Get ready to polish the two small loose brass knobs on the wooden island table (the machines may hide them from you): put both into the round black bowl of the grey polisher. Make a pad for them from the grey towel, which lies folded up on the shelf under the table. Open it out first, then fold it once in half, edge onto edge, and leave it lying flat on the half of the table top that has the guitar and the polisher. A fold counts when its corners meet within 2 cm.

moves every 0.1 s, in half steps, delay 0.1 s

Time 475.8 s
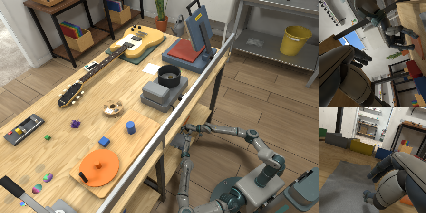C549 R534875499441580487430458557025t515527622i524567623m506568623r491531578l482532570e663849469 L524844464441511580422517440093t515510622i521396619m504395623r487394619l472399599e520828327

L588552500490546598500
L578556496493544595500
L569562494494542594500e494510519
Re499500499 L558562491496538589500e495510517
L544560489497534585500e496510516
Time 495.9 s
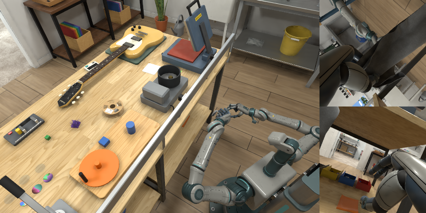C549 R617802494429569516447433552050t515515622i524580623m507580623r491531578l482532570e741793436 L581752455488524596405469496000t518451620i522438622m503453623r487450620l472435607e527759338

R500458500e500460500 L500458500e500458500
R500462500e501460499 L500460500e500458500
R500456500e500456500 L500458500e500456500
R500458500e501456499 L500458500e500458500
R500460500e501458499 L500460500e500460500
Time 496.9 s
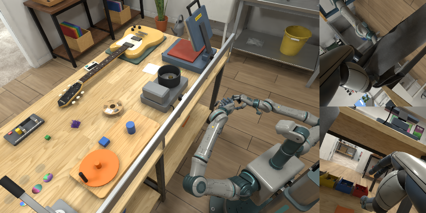C549 R617780494429569516447433552050t515515622i524580623m507580623r491531578l482532570e741772436 L581730455488524596405469496000t518451620i522438622m503453623r487450620l472435607e527738338

R500458500e500458500 L500458500e500458500
R500458500e500458500 L500458500e500458500
R500458500e500458500 L500458500e500458500
R500458500e500458500 L500458500e500458500
R500460500e500458500 L500458500e500458500
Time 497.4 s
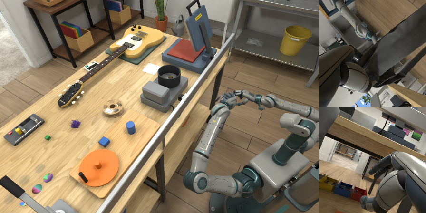C549 R617767494429569516447433552050t515515622i524580623m507580623r491531578l482532570e741758436 L581717455488524596405469496000t518451620i522438622m503453623r487450620l472435607e527724338

R500458500e500458500 L500458500e500458500
R500458500e500458500 L500458500e500458500
R500458500e500458500 L500460500e500458500
R500458500e500456500 L500458500e500458500
R500460500e500458500 L500458500e500458500
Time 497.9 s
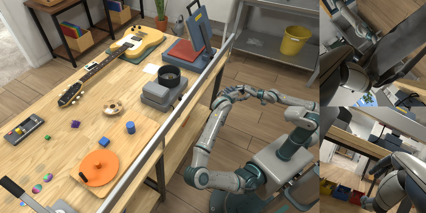C549 R617757494429569516447433552050t515515622i524580623m507580623r491531578l482532570e741749436 L581707455488524596405469496000t518451620i522438622m503453623r487450620l472435607e527715338

R500462500e501460499 L500460500e500460500
R500464500e501462499 L500466500e500462500
R500470500e501462499 L500472500e499464499
R500476500e501468499 L500476500e499472499
R500484500e501480499 L500484500e500482500
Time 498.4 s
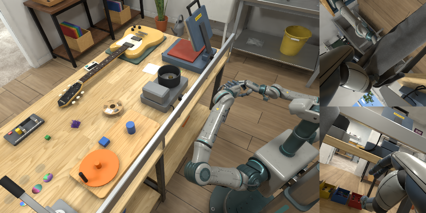C549 R617747494429569516447433552050t515515622i524580623m507580623r491531578l482532570e741738436 L581697455488524596405469496000t518451620i522438622m503453623r487450620l472435607e527704338

R500492500e500492500 L500490500e500490500
R500494500
hold
hold
hold
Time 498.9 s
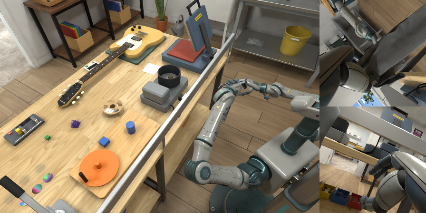C549 R617745494429569516447433552050t515515622i524580623m507580623r491531578l482532570e741735436 L581695455488524596405469496000t518451620i522438622m503453623r487450620l472435607e527701338

hold
R500496500 L500496500
R500490500e500488500 L500488500e500490500
R500482500e500478500 L501480499e500480500
R500474500e500472500 L501474499e500472500
R500468500e500468500 L500470500e500468500
R500462500e500464500 L499464501e500462500
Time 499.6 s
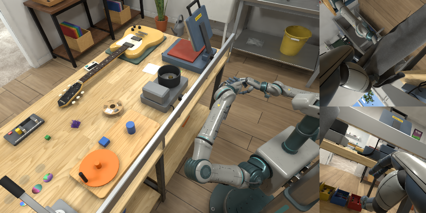C549 R617741494429569516447433552050t515515622i524580623m507580623r491531578l482532570e741731436 L581691455488524596405469496000t518451620i522438622m503453623r487450620l472435607e527697338

R500456500e500462500 L500456500e501458501
R500450500e500460500 L501450499e501456501
R500450500e500458500 L500450500e501456501
R500458500e500458500 L499458501e501458501
R500462500e500460500 L500460500e500460500
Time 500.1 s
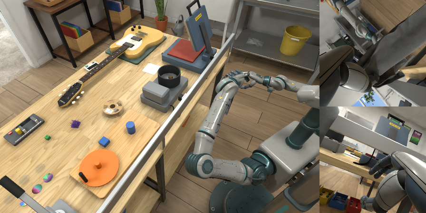C549 R617728494429569516447433552050t515515622i524580623m507580623r491531578l482532570e741720436 L581679455488524596405469496000t518451620i522438622m503453623r487450620l472435607e527686338

R500460500e500460500 L500460500e499460501
R500456500e500458500 L500458500e500458500
R500456500e500458500 L500456500e500456500
R500456500e500456500 L500456500e500456500
R500456500e500456500 L500456500e500458500
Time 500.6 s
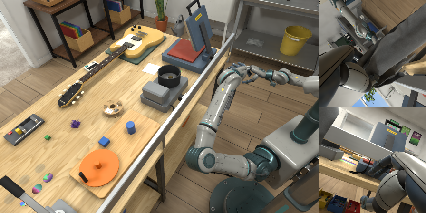C549 R617717494429569516447433552050t515515622i524580623m507580623r491531578l482532570e741709436 L581667455488524596405469496000t518451620i522438622m503453623r487450620l472435607e527674338

R500460500e500458500 L500458500e500458500
R500460500e501460499 L500458500e500458500
R500458500e500458500 L500460500e500458500
R500456500e500458500 L500458500e500458500
R500458500e500458500 L500458500e500458500
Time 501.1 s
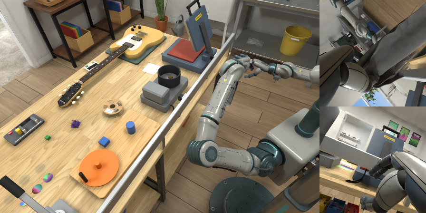C549 R617705494429569516447433552050t515515622i524580623m507580623r491531578l482532570e741697436 L581655455488524596405469496000t518451620i522438622m503453623r487450620l472435607e527663338

R500458500e500458500 L500456500e500458500
R500458500e500458500 L500458500e500458500
R500460500e501458499 L500462500e500460500
R500462500e501458499 L500462500e500460500
R500460500e500460500 L500458500e500460500
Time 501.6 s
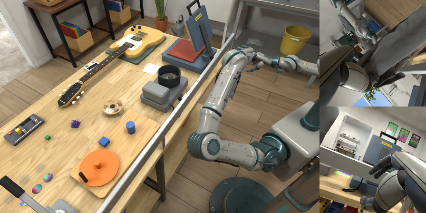C549 R617693494429569516447433552050t515515622i524580623m507580623r491531578l482532570e741685436 L581644455488524596405469496000t518451620i522438622m503453623r487450620l472435607e527651338

R500460500e500460500 L500460500e500460500
R500458500e500460500 L500460500e500460500
R500462500e500460500 L500462500e500460500
R500462500e500460500 L500460500e500460500
R500460500e500460500 L500460500e500460500
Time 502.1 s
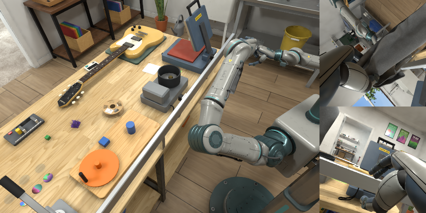C549 R617683494429569516447433552050t515515622i524580623m507580623r491531578l482532570e741674436 L581633455488524596405469496000t518451620i522438622m503453623r487450620l472435607e527640338

R500456500e500460500 L500456500e500458500
R500458500e500460500 L500458500e500458500
R500458500e501458499 L500458500e500458500
R500460500e501458499 L500460500e500460500
R500460500e501460499 L500460500e500460500
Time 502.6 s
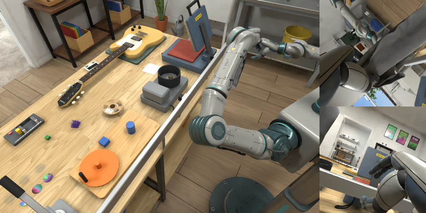C549 R617671494429569516447433552050t515515622i524580623m507580623r491531578l482532570e741663436 L581621455488524596405469496000t518451620i522438622m503453623r487450620l472435607e527629338

R500460500e500460500 L500460500e500460500
R500460500e500460500 L500460500e500460500
R500464500e501460499 L500464500e499462499
R500470500e501460499 L500470500e499464499
R500478500e501468499 L500478500e499472499
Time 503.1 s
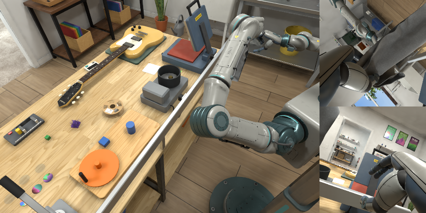C549 R617660494429569516447433552050t515515622i524580623m507580623r491531578l482532570e741652436 L581611455488524596405469496000t518451620i522438622m503453623r487450620l472435607e527618338

R500486500e501482499 L499486499e499482499
R500492500e500492500 L500492500
hold
hold
hold
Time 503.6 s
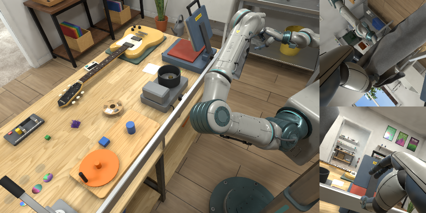C549 R617657494429569516446433552050t515515622i524580623m507580623r491531578l482532570e741647436 L581608455488524596405469496000t518451620i522438622m503453623r487450620l472435607e527614338

hold
E502500
E514497
E532494
E542492
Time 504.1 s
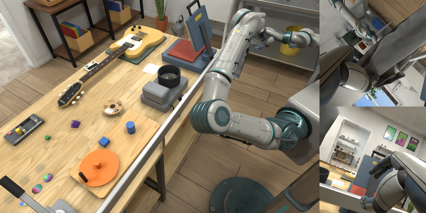C549 R617657494429569516447433552050t515515622i524580623m507580623r491531578l482532570e741647436 L581607455488524596405469496000t518451620i522438622m503453623r487450620l472435607e527614338

E535493
hold
hold
hold
hold
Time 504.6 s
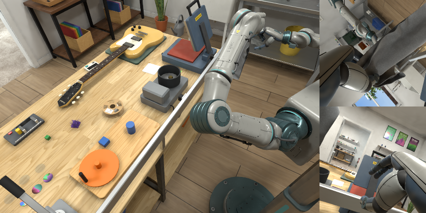C549 R617657494429569516447433552050t515515622i524580623m507580623r491531578l482532570e741647436 L581607455488524596405469496000t518451620i522438622m503453623r487450620l472435607e527614338

hold
hold
hold
hold
hold
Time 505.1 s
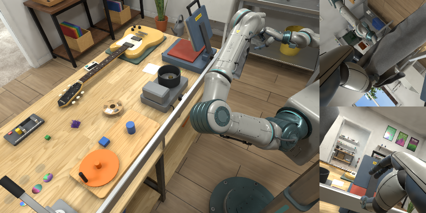C549 R617657494429569516447433552050t515515622i524580623m507580623r491531578l482532570e741647436 L581607455488524596405469496000t518451620i522438622m503453623r487450620l472435607e527614338

hold
L476498508499492498500
L452498516499484496500
L438498521501478494500
L428500524504474495500
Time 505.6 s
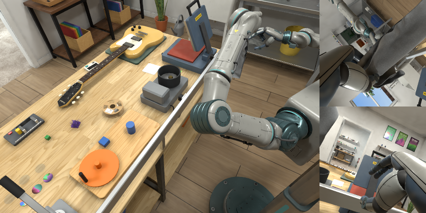C549 R617657494429569516447433552050t515515622i524580623m507580623r491531578l482532570e741647436 L576607457483525595405470490000t518451620i522438622m503453623r487450620l472435607e527614337

L426500525504474495500
L425498526502474493500
L425498526504474492500
L425500526505474494500
L423500527504474495500
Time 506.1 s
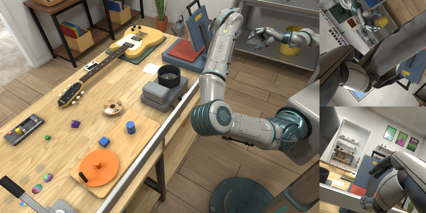C549 R617657494429569516447433552050t515515622i524580623m507580623r491531578l482532570e741647436 L555607464462524589408477467000t518450620i523438623m503453623r487450620l472435607e527613336

L424500529504474495500
L427502532505476494500e502494516
L428504537506476495500e501496522
L427508539506478495500e505490526
L430506543508480497500e507488530
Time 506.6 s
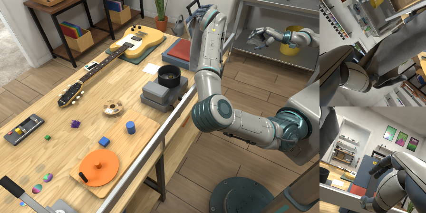C549 R617657494429569516447433552050t515515622i524580623m507580623r491531578l482532570e741647436 L533607472444523579417484446000t518450620i523438623m503453623r487450620l472435607e528611340

L431508544508480497500
L432508546508480497500
L430508547508482497500
L434508549508482497500
L436510551508484497500
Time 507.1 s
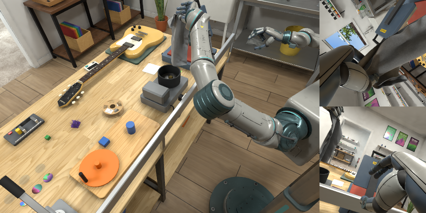C549 R617657494429569516447433552050t515515622i524580623m507580623r491531578l482532570e741648436 L511610485430521568429492430000t518450620i523437623m503453623r487450620l472435607e531607353

L439510556509488498500
L440510557510490500500
L440510560512488499500
L442510559510488497500
L446508558509490498500
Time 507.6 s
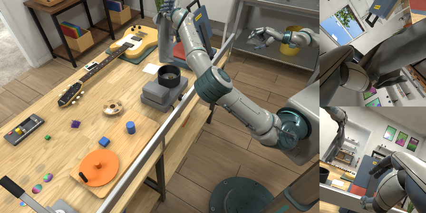C549 R617657494429569516446433552050t515515622i524580623m507580623r491531578l482532570e741648436 L496612499423518561438499422000t518450620i523437623m503453623r487450620l472435607e533609367

L452508553507492500500
L459510546506494501500
L464508539506494501500
L470508533504494499500
L483506520
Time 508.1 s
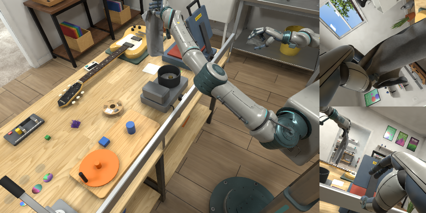C549 R617657494429569516446433552050t515515622i524580623m507580623r491531578l482532570e741648436 L482615513418516556444505417000t518450620i523437623m504454623r487450620l472435607e537623389

hold
L499498498
hold
hold
hold
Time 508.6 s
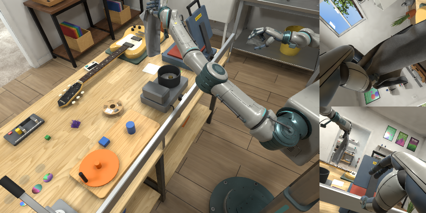C549 R617657494429569516447433552050t515515622i524580623m507580623r491531578l482532570e741648436 L481615514418516555445505417000t518450620i523437623m504454623r487450620l472435607e538625390

hold
hold
L500500500
hold
hold
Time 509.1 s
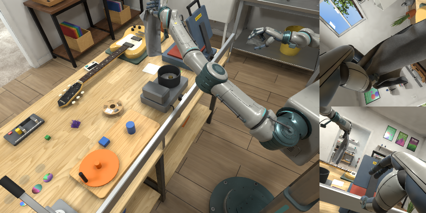C549 R617657494429569516447433552050t515515622i524580623m507580623r491531578l482532570e741648436 L481615514418515555445505417000t518450620i523437623m504454623r487450620l472435607e538625390

hold
hold
hold
hold
hold
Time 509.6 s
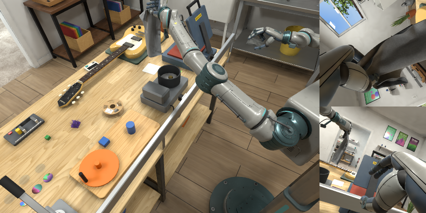C549 R617657494429569516447433552050t515515622i524580623m507580623r491531578l482532570e741648436 L481616514418516555445505417000t518450620i523437623m504454623r487450620l472435607e538625390

hold
hold
hold
hold
hold
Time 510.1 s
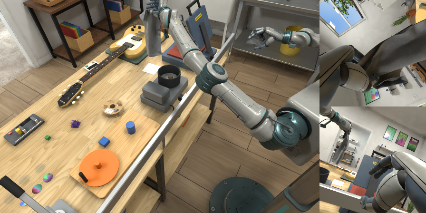C549 R617657494429569516447433552050t515515622i524580623m507580623r491531578l482532570e741648436 L481616514418516555445505417000t518450620i523437623m504454623r487450620l472435607e538625390

hold
hold
hold
hold
hold
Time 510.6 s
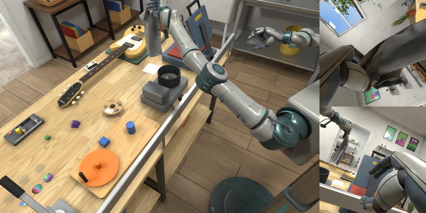C549 R617657494429569516447433552050t515515622i524580623m507580623r491531578l482532570e741648436 L481616514418516555445505417000t518450620i523437623m504454623r487450620l472435607e538625390

hold
hold
hold
hold
hold
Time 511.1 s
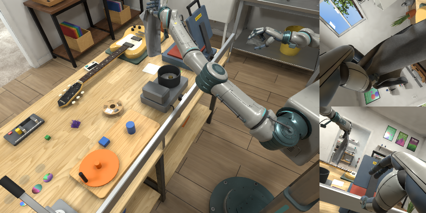C549 R617657494429569516447433552050t515515622i524580623m507580623r491531578l482532570e741648436 L481616514418516555445505417000t518450620i523437623m504454623r487450620l472435607e538625390

L497512500504496499500
L497524500508494497500
L496524498508494497500
L496516498506496498500
L505522504505498496500
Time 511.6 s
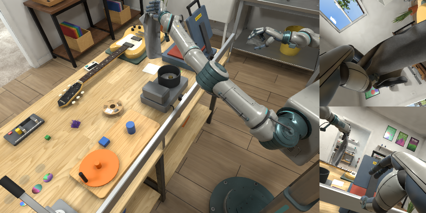C549 R617657494429569516447433552050t515515622i524580623m507580623r491531578l482532570e741648436 L480620514416514553448510415000t518450620i523437623m504454623r487450620l472435607e538622389

L504522505505498496500e535464514
L494516499506496498500e550460523
L488516494509494498500e554470529
L487520492509492498500t503470478
L488524497506492498500
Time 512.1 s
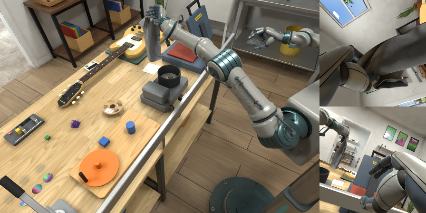C549 R617657494429569516447433552050t515515622i524580623m507580623r491531578l482532570e741647436 L480625514415513552451517415000t519450620i523437623m504454623r487450620l472435607e548614393

L491534502503496498500
L492538506499502498500
L494536509494504499500
L494536509494504499500
L498528507497504500500
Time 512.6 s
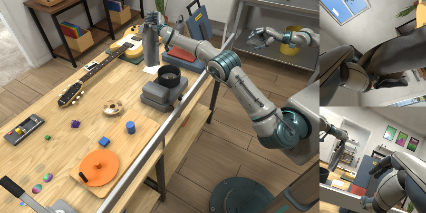C549 R617657494429569516447433552050t515515622i524580623m507580623r491531578l482532570e741647436 L478634516415515551451518415000t519450620i523437623m504454623r487450620l472435607e549617397

L498516504
hold
hold
hold
hold
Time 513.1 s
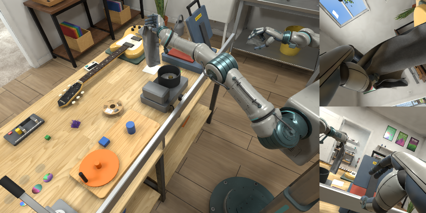C549 R617657494429569516447433552050t515515622i524580623m507580623r491531578l482532570e741647436 L478637516416515552450518415000t519450620i523437623m504454623r487450620l472435607e548620397

hold
hold
hold
hold
hold
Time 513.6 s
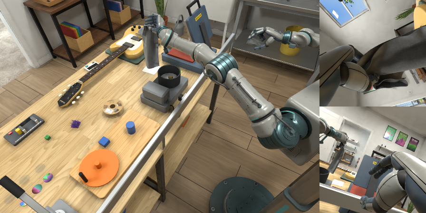C549 R617657494429569516447433552050t515515622i524580623m507580623r491531578l482532570e741647436 L477637516416515552450518415000t519450620i523437623m504454623r487450620l472435607e548620397

hold
hold
hold
hold
hold
